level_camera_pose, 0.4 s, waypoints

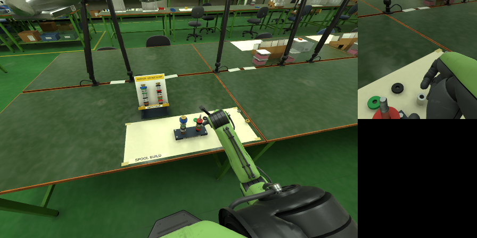R 167 557 493, -30 90 33, 73 0 68, 28, tips 16 17 106, 16 76 108, 6 44 74, -10 40 66. Base. Head -18 48. Camera 663, 0 74 67, 100 0 0
R542639373470590533573500568028t500500500i500500500m500500500r500500500 B500500500 E500500

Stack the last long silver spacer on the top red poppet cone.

R555653382473590535579500561023t500505500i500495500 E501499
